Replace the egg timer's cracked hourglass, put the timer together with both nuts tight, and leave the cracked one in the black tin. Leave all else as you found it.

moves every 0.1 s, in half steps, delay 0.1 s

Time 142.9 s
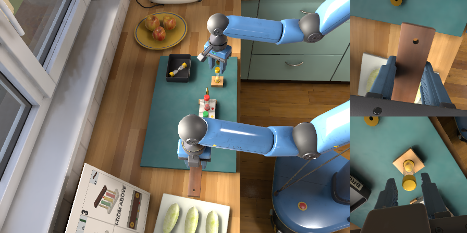C558 R516737454500600500583500444038e595686451 L492723346500600500599500489037e569686345

R503520500
R500514500
R500506500
hold
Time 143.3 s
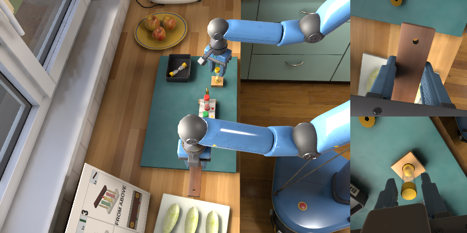C558 R516741454500600500583500444038e596686451 L492723346500600500599500489037e569686345

hold
R500498500500500500497
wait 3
R500500500500500500497
hold
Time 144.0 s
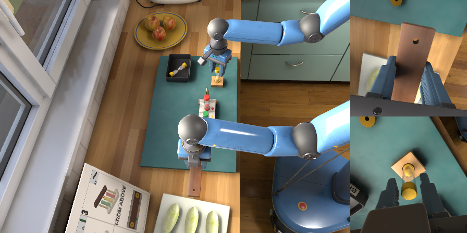C558 R516741454500600500583500444035e596686451 L492723346500600500599500489037e569686345

R501500498500500500497
hold
R502498501500500500497
R502498501
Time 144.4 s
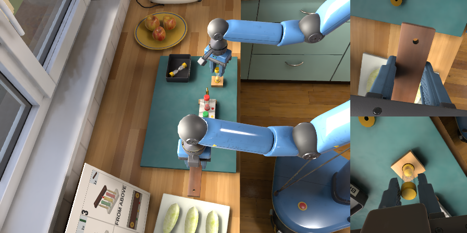C558 R516741454500600500583500444029e596686451 L492723346500600500599500489037e569686345

R500500500500500500497
hold
R500498500500500500497
hold
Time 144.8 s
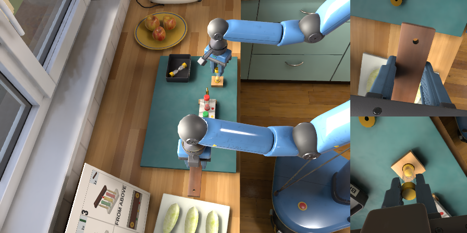C558 R516741454500600500583500444023e596686451 L492723346500600500599500489037e569686345

R500500500500500500497
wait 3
R503494500
R503490500
R500484500
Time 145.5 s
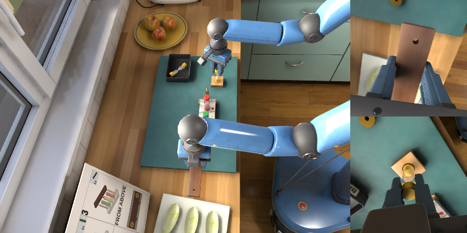C558 R516741454500600500583500444021e596686451 L492723346500600500599500489037e569686345

R500480500
R500478500
R501480498
R501484498
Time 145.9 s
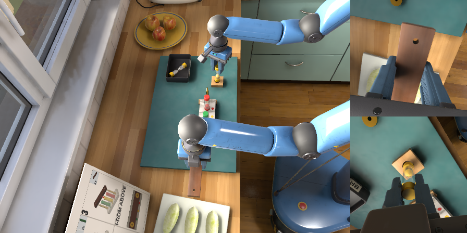C558 R516737454500600500583500444021e595686451 L492723346500600500599500489037e569686345

R501488498
R500492500
hold
hold
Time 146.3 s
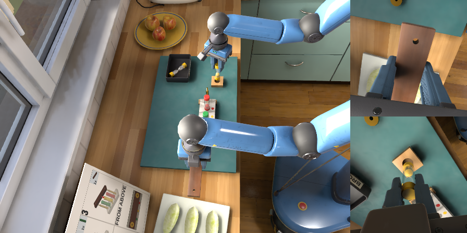C558 R516734454500600500583500444021e595686451 L492723346500600500599500489037e569686345

hold
R500490500
R500482497
R502480484
R505484468
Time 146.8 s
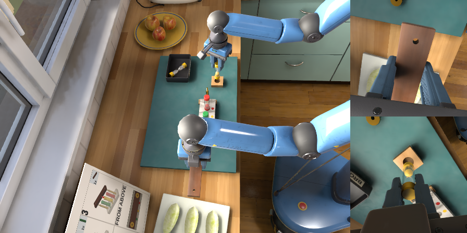C558 R516732453500600500583500444021e595686451 L492723346500600500599500489037e569686345

R507488455
R509492449
R511496447
R508496448
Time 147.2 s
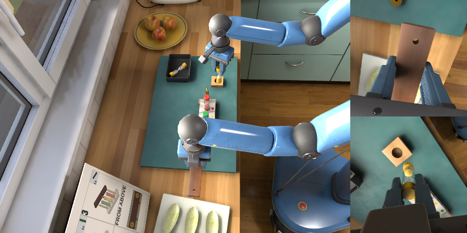C558 R517729445500600500583500444021e596686447 L492723346500600500599500489037e569686345

R505496448
R502498448
R499500449
R497500449
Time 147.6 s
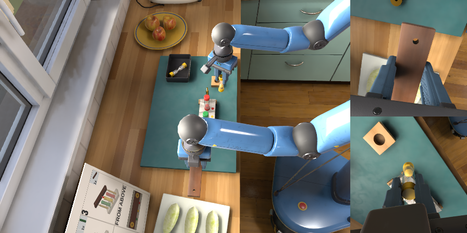C558 R519729434500600500583500444021e596686442 L492723346500600500599500489037e569686345

R493500447
R492500445
R493500447
R492498448
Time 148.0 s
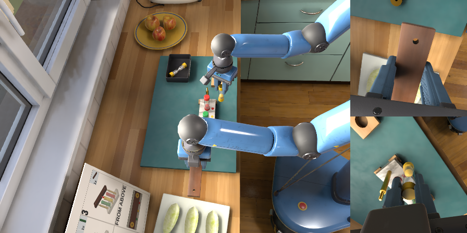C558 R517729421500600500583500444021e594684437 L492723346500600500599500489037e569686345

R485502451
R476504456
R465506470
R453506486
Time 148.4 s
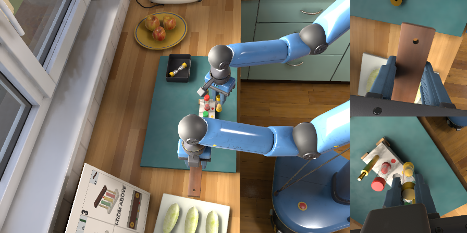C558 R514730410500600500583500444021e590680432 L492723346499600500599500489037e569686345

R453508499
R459512504
R474514505
R489512504
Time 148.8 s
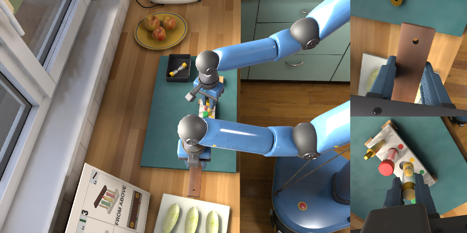C558 R504732409501600500583500444021e581670430 L492723346500600500599500489037e569687345

R498508503
hold
hold
hold
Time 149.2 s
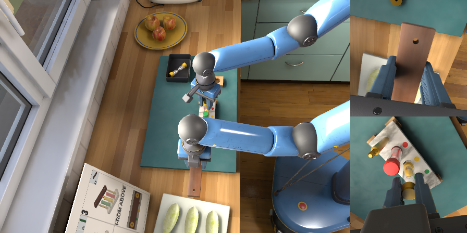C558 R503734409500600500583500444021e579668430 L492723346500600500599500489037e569686345

R500502500
R500504500
R500506500
R503508500
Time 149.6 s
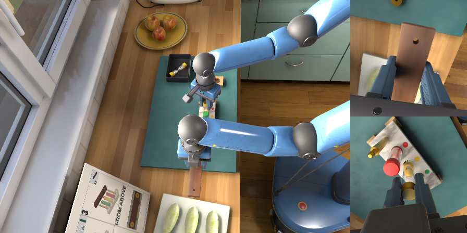C558 R502735409500600500583500444021e579668430 L492723346500600500599500489037e569686345

R503506500
R501504498
hold
R500500500
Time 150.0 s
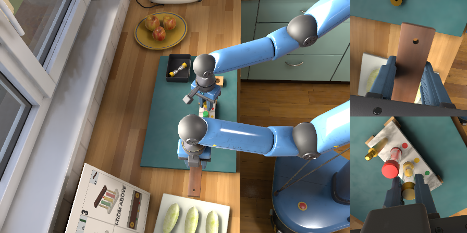C558 R503736409500600500583500444021e579668430 L492723346500600500599500489037e569686345

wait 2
R502500501
R501502498
R501506498
R500508500
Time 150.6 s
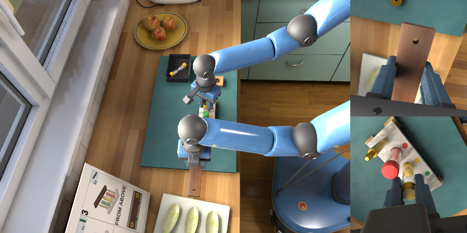C558 R503737409500600500583500444021e579668430 L492723346500600500599500489037e569686345

R502508501
R502508501
R502506501
R500504500
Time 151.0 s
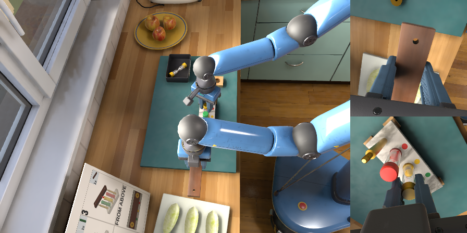C558 R503739409500600500583500444021e579668430 L492723346500600500599500489037e569686345

hold
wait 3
R500502500
hold
hold
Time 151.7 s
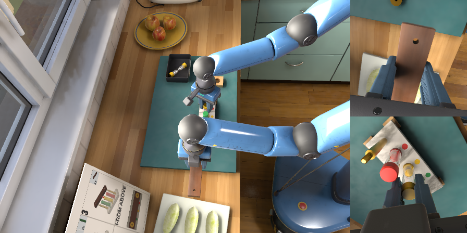C558 R503739409500600500583500444021e579667430 L492723346500600500599500489037e569686345

R502502501500500500508
hold
hold
hold
hold
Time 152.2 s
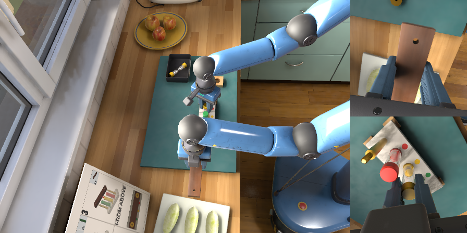C558 R503739409500600500583500444021e579668430 L492723346500600500599500490037e569686345

hold
hold
R501498498
hold
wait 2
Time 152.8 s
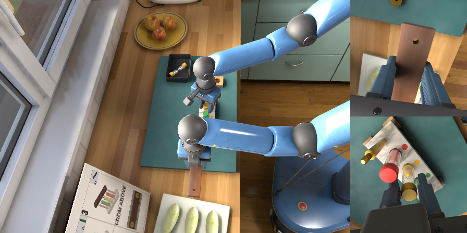C558 R503739409500600500583500444029e579668430 L492723346500600500599500489037e569686345

R500494500
R500486500
R500480500
R500476500
R500472500
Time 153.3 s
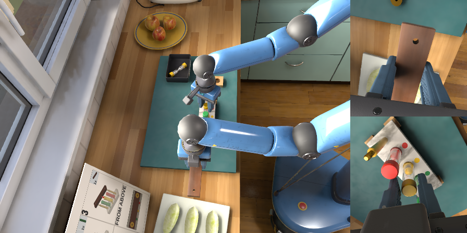C558 R503736409500600500583500444029e579668430 L492723346500600500599500489037e569686345

R501474498
R500478500
R500484500
hold
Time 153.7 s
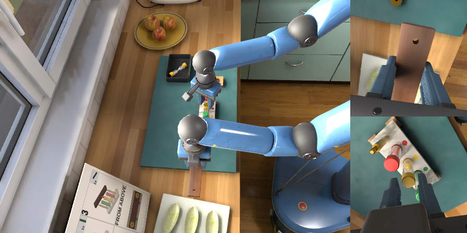C558 R503732409500600500583500444029e580669430 L492723346500600500599500489037e569686345

hold
hold
R503486502500494500500
R505474507500486500500
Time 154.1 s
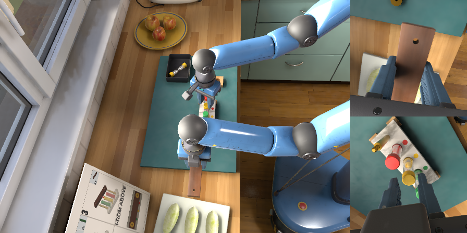C558 R503730409500600500583500444029e579668430 L492723346500600500599500489037e569686345

R505472516500478500500
R506478528500472500500
R509486537500468500500
R511494544500464500500
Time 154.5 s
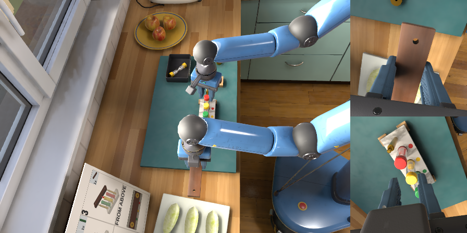C558 R504725413500600500592500460029e581671432 L492723346500600500599500489037e569686345

R511498547500464500500
R513500548500464500513
R512500550500464500500
R515500549501464498500
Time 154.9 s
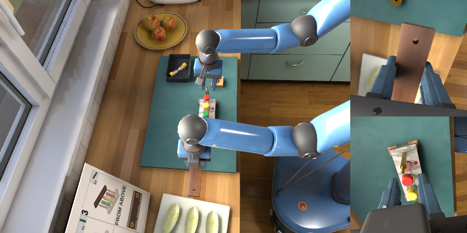C558 R506724424499600499599500487030e584675437 L492723346500600500599500489037e569686345

R513500548501464498500
R511500547500462500500
R511500547500462500500
R513502548500464500500
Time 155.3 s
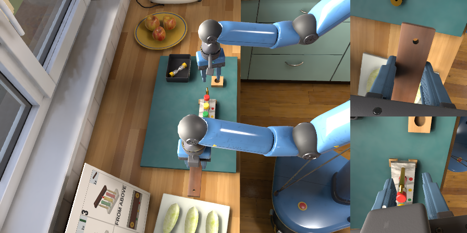C558 R508724435500600500599500516042e586678442 L492723346500600500599500489037e569686345

R515502549500464500500
R515500549500464500500
R515500549500464500500
R513498551500464500500
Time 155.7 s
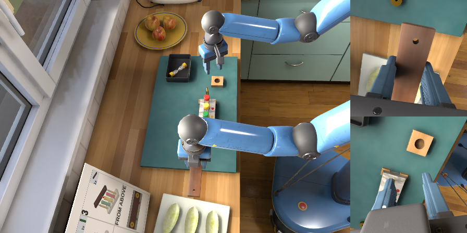C558 R511724446500600499591501543042e589681447 L492723346500600500599500489037e569686345

R515498549501462498500 L503500510
R514500547503462500500 L504500521
R513502545502464501500 L505498532
R511504544500464500500 L508498542
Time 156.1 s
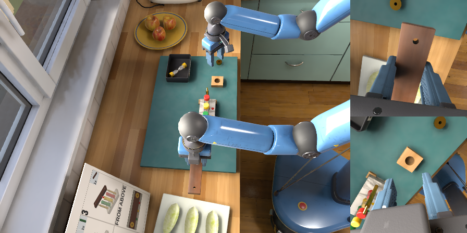C558 R514724456500600500575500567042e592683451 L492723349500600500599500489037e569687346

R511510541500464500500 L510500549
R509514537500464500500 L511500554
R508516532500462500500 L511498557
R506518528500462500500 L508498557
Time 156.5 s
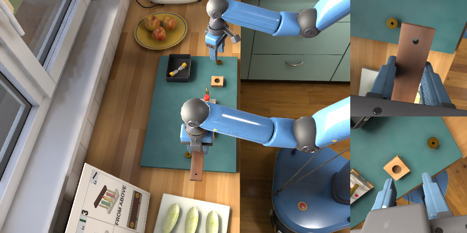C558 R516727465500600500553500585042e593684455 L494723360499600500599501490037e570687350

R506520525500464500500 L508498555
R506522522500464500500 L508498555
R504524521500464500500 L511498554
R504526518502464501500 L513500555
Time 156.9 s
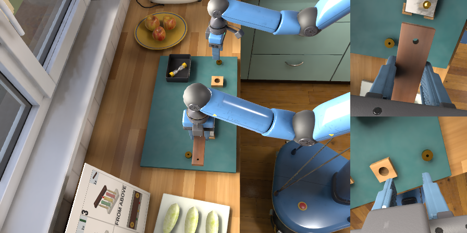C558 R517732470500600499527501596042e595685457 L496723372500600500599500490037e571687355

R505526519502464501500 L511498557
R505528519500464500500 L510498556
R506528518500464500500 L510498556
R506526518500462500500 L510498556
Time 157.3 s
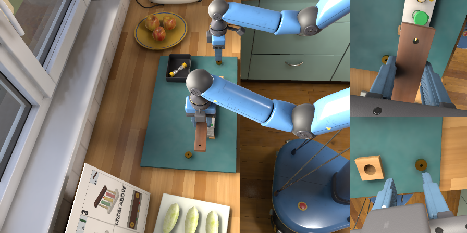C558 R518738475500600499499501600042e596686459 L498723385500600500599500490037e571686360

R508526519500464500500 L508498555
R506526518500464500500 L508498555
R505524516502466501500 L508500557
R503520515502470501500 L510498559
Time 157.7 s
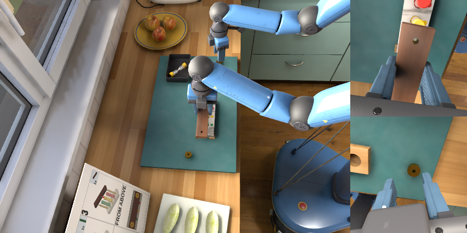C558 R519744479500600499471501596042e597686461 L500723397500600500599500490037e571685366

R503518510500478500500 L510498559
R502512507500484500500 L510500556
L509502550
L508506542
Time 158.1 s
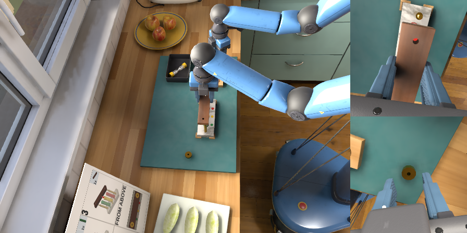C558 R520748481500600500456500590042e597686461 L501723410500600500599500490037e570682372

R500500500 L506514525
L504518511
L503512502
L501504498
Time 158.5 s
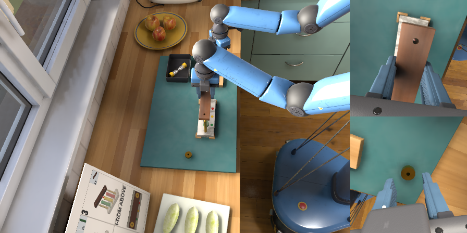C558 R520748481500600500456500590042e597686462 L503726415500600500599500489037e570681375

hold
hold
L501500498
L501502498
L501504498
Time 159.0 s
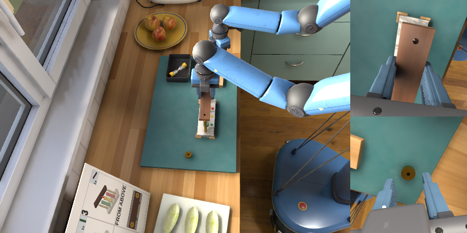C558 R519748481500600500457500590042e597686462 L503727415500600500599500489037e571681374

L501506498
L501504498
L501502498
hold
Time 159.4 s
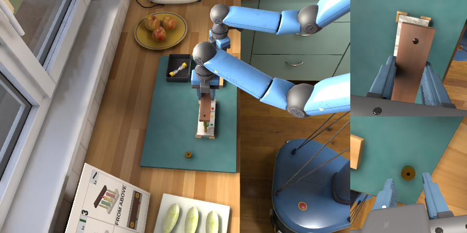C558 R519748481500600500457500590042e597686462 L503728414500600500599500489037e571682374

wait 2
L501500498
hold
L502502501
L502504501
L500504500
